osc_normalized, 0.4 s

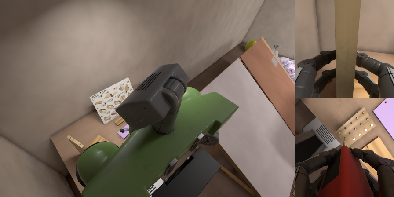R 282 -57 243, -1 -2 -100, 84 -55 1, 21, tips 19 -18 145, 18 19 145, -18 16 145, -18 -16 145. L 466 266 117, 94 35 0, 35 -94 0, 11, tips 18 14 146, 18 -13 146, -18 -13 146, -18 14 146. Base. Camera -104 188 1158, 51 -45 -74, -63 -77 3

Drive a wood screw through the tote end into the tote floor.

[0.002, 0.002, -0.001, 0.000, 0.000, 0.000, 0.91, 0.000, 0.000, 0.000, 0.000, 0.000, 0.000, 0.000, 0.000, 0.000, 0.000, 0.000, 0.000, 0.006, 0.003, 0.079, 0.000, 0.000, 0.000, 1.00, 0.000, 0.000, 0.000, 0.000, 0.000, 0.000, 0.000, 0.000, 0.000, 0.000, 0.000, 0.000, 0.000, 0.000, 0.000]
